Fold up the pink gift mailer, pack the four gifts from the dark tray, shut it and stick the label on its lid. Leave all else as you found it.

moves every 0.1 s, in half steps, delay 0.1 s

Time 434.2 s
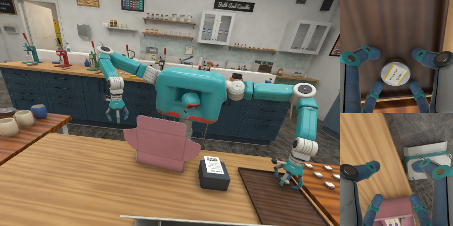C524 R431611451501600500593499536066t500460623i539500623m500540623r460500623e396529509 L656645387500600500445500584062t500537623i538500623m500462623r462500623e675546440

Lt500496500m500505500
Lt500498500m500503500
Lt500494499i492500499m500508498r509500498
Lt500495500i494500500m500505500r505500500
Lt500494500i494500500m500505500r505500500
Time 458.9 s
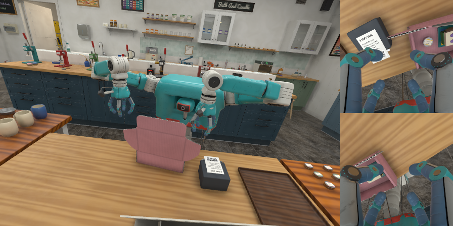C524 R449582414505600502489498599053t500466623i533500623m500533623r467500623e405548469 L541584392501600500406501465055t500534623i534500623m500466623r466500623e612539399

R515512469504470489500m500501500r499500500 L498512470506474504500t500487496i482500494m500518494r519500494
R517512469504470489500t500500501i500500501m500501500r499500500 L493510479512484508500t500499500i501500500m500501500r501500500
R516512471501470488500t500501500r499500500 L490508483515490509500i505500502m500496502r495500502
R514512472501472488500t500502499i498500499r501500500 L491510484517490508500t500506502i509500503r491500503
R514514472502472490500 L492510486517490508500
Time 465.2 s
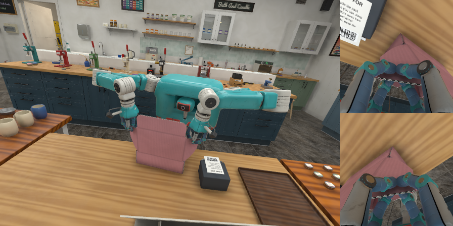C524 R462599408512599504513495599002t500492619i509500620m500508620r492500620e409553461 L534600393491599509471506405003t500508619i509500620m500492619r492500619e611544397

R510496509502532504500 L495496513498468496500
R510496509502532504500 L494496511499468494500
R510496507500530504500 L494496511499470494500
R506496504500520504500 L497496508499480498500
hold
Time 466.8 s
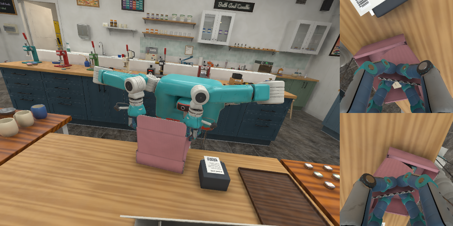C524 R468599411505600501567496575002t500492619i509500620m500508620r492500620e412549458 L529599397497600502530503405003t500508619i509500620m500492619r492500619e602537399

R511496500501530506500 L492496506498470496500
R511496500502530504500 L492496506498472496500
R511496500502530504500 L489496505500472496500
R511496500500530504500 L489496505500470496500
R511496500500528504500 L491498504498470495500
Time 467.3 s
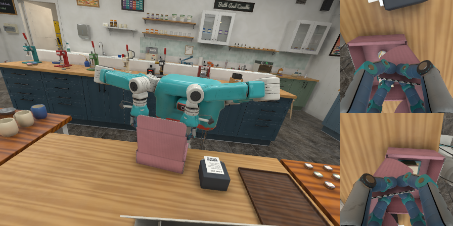C524 R471599410501600502584498554002t500492619i509500620m500508620r492500620e415548455 L526599398500600502554501416003t500508619i509500620m500492619r492500619e598535400

R511496500500526504500 L491498504496472495500
R508498508495518504500 L496498511493482499500
R506500515488508503500 L503500516488494503500
R504500518485502505500e491488515 L505502517484500503500
R504502518485500505500e491488515 L504504518484500503500
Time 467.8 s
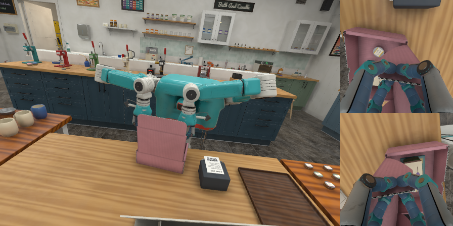C524 R473599412498600496591504540002t500492619i509500620m500508620r492500620e416546456 L525600400501600495567495426003t500508619i509500620m500492619r492500619e596532402

R504502518485500505500 L504504518486500502500
R504504518484500503500 L504504518486500502500
R504504518484502503500 L504504518485498505500
R504504518486502504500 L504504518485498505500
R503504516486500504500 L505504517486500502500
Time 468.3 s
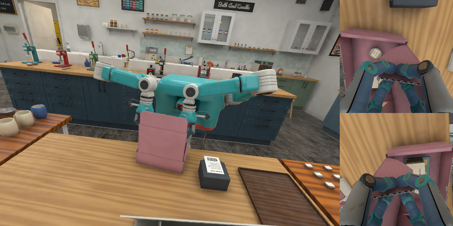C524 R474601416494598481591513539002t500492619i509500620m500508620r492500620e413545459 L526601404498598480567487427003t500508619i509500620m500492619r492500619e596528404

R503504516486500504500 L505504515486500502500
R500502511490502502500 L504502509
L502500504
R501498502500500500500
hold
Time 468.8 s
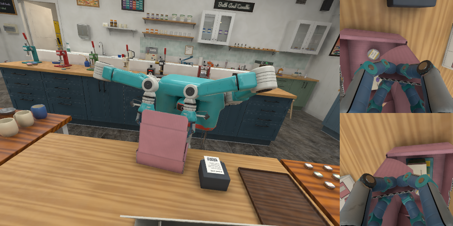C524 R475602418492596473591518538002t500492619i509500620m500508620r492500620e412545460 L527602406496596473567482428002t500508619i509500620m500492619r492500619e595527405

R500496500
hold
R499496498 L501498497 B499500500
R498498495 L499498494 B497500500
R497498493 L499498494 B496500500
R497498493 L499498492 B495500500
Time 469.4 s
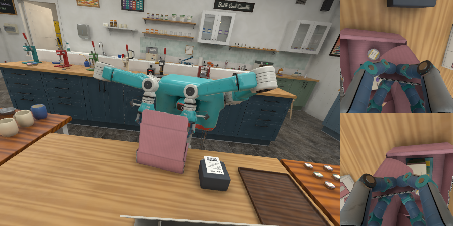C524 R475602418493596473591518538002t500492619i509500620m500508620r492500620e413545461 L527602406496596473567482428002t500508619i509500620m500492619r492500619e595527405

R498498490 L498498490 B495500500
R497498488 L497498488 B494500500
R495498485 L497498484 B492500500
R495498485 L497498484 B491500500
R495498483 L496498482 B491500500
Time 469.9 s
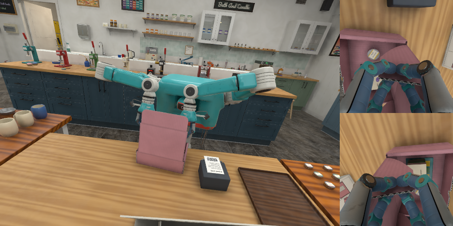C524 R475602418493596473591518538002t500492619i509500620m500508620r492500620e414545464 L527602406496596473567482428002t500508619i509500620m500492619r492500619e596528408

R494498481 L496498480 B490500500
R493498479 L495498478e496500500 B489500500
R494498476 L495498478 B488500500
R494498476 L494498476 B487500500
R493498475 L493500475 B486500500
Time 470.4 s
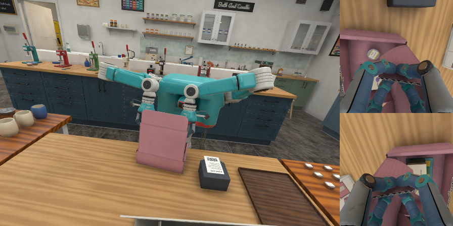C524 R475602418493596474591518538002t500492619i509500620m500508620r492500620e416546469 L527602406496596473567482428002t500508619i509500620m500492619r492500619e597529414

R492498473 L492498473 B486500500
R492498473 L494498472 B485500500
R491498471 L493498470 B485500500
R491498471 L493498470 B485500500
R491498469 L493498468 B484500500
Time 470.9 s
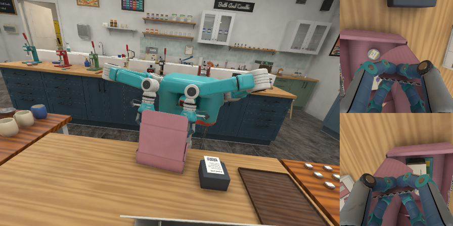C524 R475602418493596473591517538002t500492619i509500620m500508620r492500620e420548474 L527602406497596473567482428002t500508619i509500620m500492619r492500619e599532421

R491498469 L493498468 B483500500
R491498469 L493498468 B483500500
R491498469 L493498468 B483500500
R491498469 L493498468 B483500500
R491498469 L493498468 B483500500
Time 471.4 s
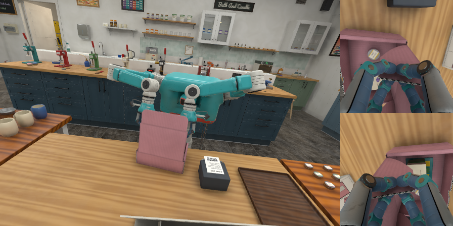C524 R475602418493596474591517538002t500492619i509500620m500508620r492500620e425549480 L527602406497596473567482428002t500508619i509500620m500492619r492500619e599534429

R491498469e512498488 L493498468 B483500500
R491496469 L492498466 B483500500
R490496467 L492498466 B483500500
R493498468 L493498468 B483500500
R491498469 L491498471 B483500500
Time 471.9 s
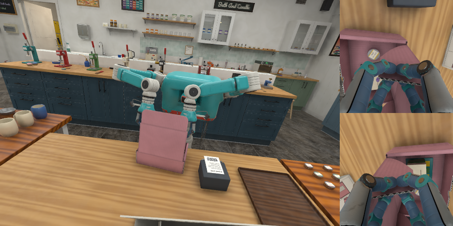C524 R475602418493596474591518538002t500492619i509500620m500508620r492500620e430550486 L527602406496596473567482428002t500508619i509500620m500492619r492500619e598537437

R491498471 L491498471 B484500500
R491496471 L491498471 B484500500
R491496471 L493498470 B484500500
R492496473 L494498472 B485500500
R493496475 L493498475 B486500499
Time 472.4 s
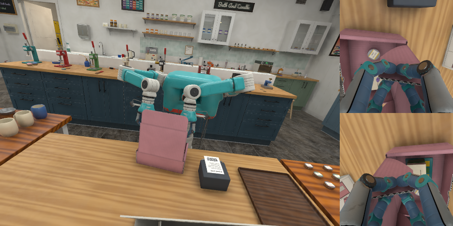C524 R475602418493596474591517538002t500492619i509500620m500508620r492500620e436551491 L527602406496596473567482428002t500508619i509500620m500492619r492500619e596541445

R493498475 L493498475 B486500499
R494498476 L494498476 B487500499
R495498478 L495498478 B488500499
R495496478 L495498478 B488500499
R494498481 L496498480 B489500499
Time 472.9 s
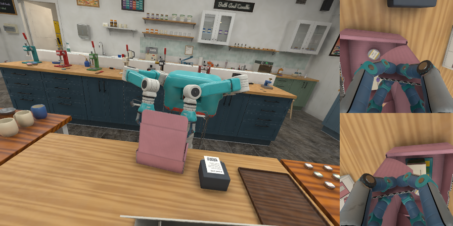C524 R475602418493596474591517538002t500492619i509500620m500508620r492500620e442552495 L527602406496596473567482428002t500508619i509500620m500492619r492500619e594544452

R495498483 L495498485 B490500499
R495498485 L495498485 B491500499
R496498486 L496498486 B492500500
R497496488 L497498488 B493500500
R496496491 L498498490 B493500500
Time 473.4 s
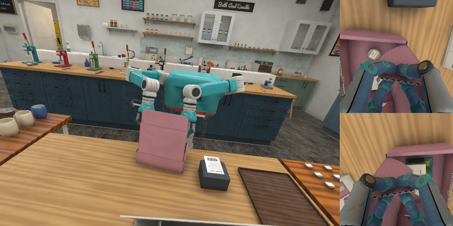C524 R475602418493596473591518538002t500492619i509500620m500508620r492500620e446553497 L527602407496596473567482428002t500508619i509500620m500492619r492500619e591546457

R496496491 L498498490 B494500500
R498496495 L499498494 B496500500
R498498496 L498498496 B497500500
R498498496 L499498498
L500498500
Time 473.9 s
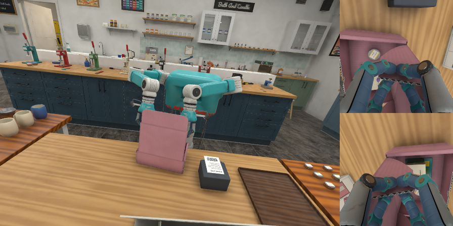C524 R475602419493596473591518538002t500492619i509500620m500508620r492500620e449553499 L527602407496596473567482428002t500508619i509500620m500492619r492500619e590547460

hold
hold
R501502508492500501500 L502502510492500501500
R503508516482500504500 L504508518482500504500
R503510521478500505500 L503512523478500505500
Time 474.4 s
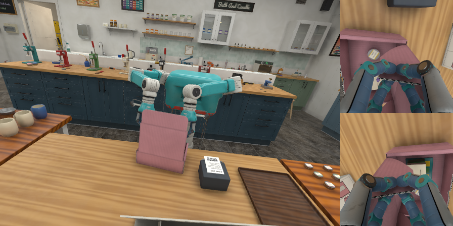C524 R475603419492595470590520538002t500492619i509500620m500508620r492500620e445553501 L527603408496595469567480429002t500508619i509500620m500492619r492500619e594545459

R503512521478502505500 L503512523478500505500
R503512521480502504500 L503512523480500504500
R503514521480500504500 L503514521480500504500
R502514519478500505500 L503514521480500504500
R502516519477502503500 L502514519480500504500
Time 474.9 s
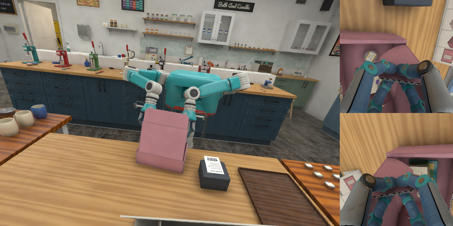C524 R476606424488587452589531533002t500492619i509500620m500508620r492500620e436554507 L528606413491587451568469433002t500508619i509500620m500492619r493500619e600540458

R504516518479502503500 L503514516480500504500
R503518516480500504500 L503516516478498505500
R503518516480500504500 L505516515478498505500
R502518514480502504500 L505518515480500504500
R503518512480502504500 L504518514479500503500
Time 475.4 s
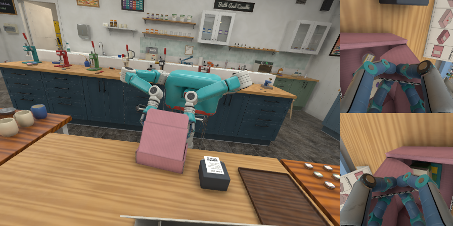C524 R477611429485575436588540526002t500492619i509500620m500507620r492500620e432558510 L529611417488575435570460440002t500508619i509500620m500492619r492500619e600539459

R503518512480500504500 L503518512479500503500
R500514511483498505500 L504516509483502501500e499524492
R498510510488496508500 L505512506487504499500e505526491
R497510508489494509500e494508505 L506510504488506497500e503522492
R497510508489494509500 L506510504487506495500e503522492
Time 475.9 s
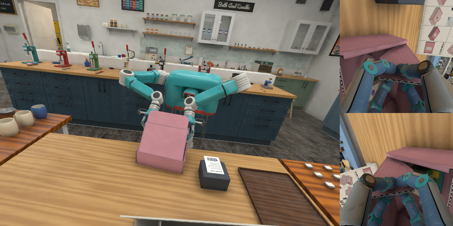C524 R477615431483564425585548521002t500492619i509500620m500507620r492500620e429563512 L530615420485564424569452445002t500508619i509500620m500492619r492500619e600544457

R498508505491494509500 L506508504488506497500e501522493
R499512507491494509500 L506510504488506497500e502524495
R496510506489494509500 L506510504487504495500e502524495
R496510506491494509500 L506508504488504497500e502524495
L503502503493502499500
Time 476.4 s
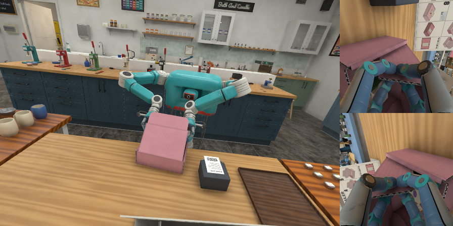C524 R476618433483554418579557522002t500492619i509500620m500507620r492500620e428566514 L531618420483555418563442448002t500508619i509500620m500492619r492500619e600550456

R499500503498500501500 L503500501497500499500
hold
hold
hold
R498498501501500502500 L500496500
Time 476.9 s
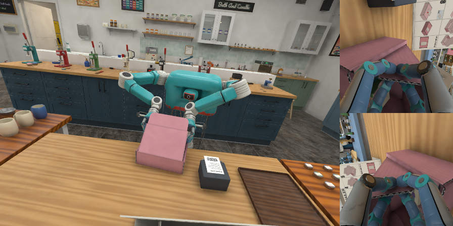C524 R476619433483553417578559522002t500492619i509500620m500507620r492500620e428567514 L531619421482553417562441449002t500508619i509500620m500492619r492500619e600550456

Rt500514490i476500481m500476481
R498496501499498503500t500509495i482500488m500482488r518500488
R498496501500498504500t500497501i498500498m500499498r502500498
R498496501502498504500t500489504i510500503m500511503r489500503
R499496503501498502500t500487504i512500504m500513504r487500504
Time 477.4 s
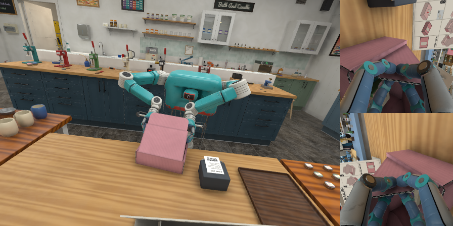C524 R476619433483553417576561523004t500491620i509500620m500508620r491500620e428566514 L531619421482553417562441449002t500508619i509500620m500492619r492500619e600550456

R501490513501498502500t500489504i513500504m500514504r486500504
R505484522t500496501i506500502m500507502r493500502
R507480525i502500500m500502500r498500500
R506480528i499500500m500499500r501500500e496486506
R506480528t500501500e495484509
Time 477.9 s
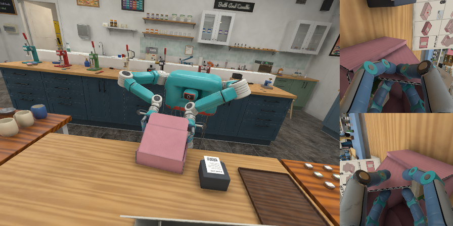C524 R477616437483553417575562524028t500480623i521500624m500521623r479500623e426564516 L531619421482553417562441449002t500508619i509500620m500492619r492500619e600551456

R502482525499500498500r501500500e491488510
R486488524502500490500
R467498524509500481500
R457492521509502476500
R460494522508502474500
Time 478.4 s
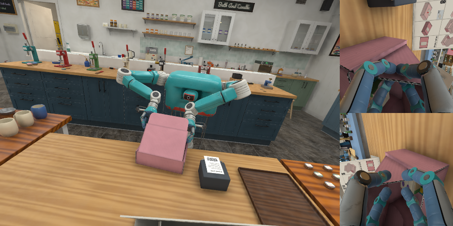C524 R472614444488558419581553526026t500480623i520500624m500520623r480500623e419561525 L531619421482553417562441449002t500508619i509500620m500492619r493500619e601551456

R473490514510500474500e474478549
R485486507511500471500e485476535
R493484503511500471500e489478529
R493486503511500471500
R490480502511502471500
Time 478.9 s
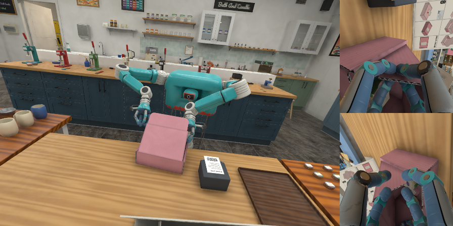C524 R467612446504566425591528529026t500480623i520500624m500520623r480500623e415556535 L531619421482553417562441449002t500508619i509500620m500492619r492500619e600550456

R491480504511502471500
R493482503509500472500
R493484503509500472500
R491484504511502471500
R491484504511502471500
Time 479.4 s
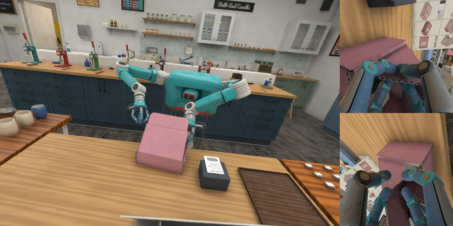C524 R465608447522570432596499530026t500480623i520500624m500520623r480500623e413552541 L531619421482553417562441449002t500508619i509500620m500492619r492500619e600550456

R494486505511500471500
R493486503511500471500t500498500i501500500m500501500r499500500e498492510
R498484501512500468500
R504484500512502468500t500498500i503500500m500502500r498500500
R509486500513502466500
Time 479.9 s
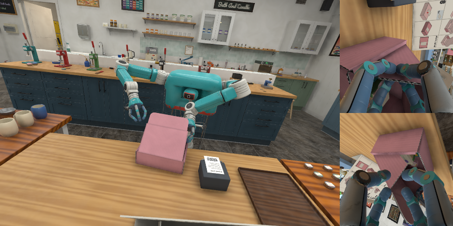C524 R464605448541568439591469527029t500479623i520500624m500521623r479500623e412552544 L531619421482553417562441449002t500508619i509500620m500492619r492500619e600550456

R508484499513500466500t500498500i503500500m500503500r497500500
R508484499513500466500
R509484500513502466500t500497500i502500500m500503500r497500500
R509484500513502466500
R509482500513500466500t500498500i503500500m500503500r498500500
